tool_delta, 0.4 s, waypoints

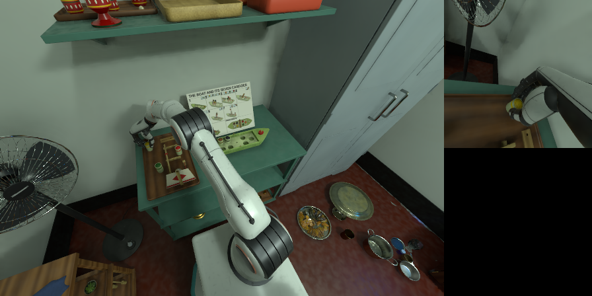R -448 732 653, 0 100 0, -98 0 19, 25, tips 22 42 177, 34 87 179, 9 91 179, -14 58 85, -30 57 76. Base. Camera 788, 0 76 65, 100 0 0

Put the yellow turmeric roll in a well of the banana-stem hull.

R500500498500500500485t501511498i499497499m500493497r500502496l500501496 B500500500
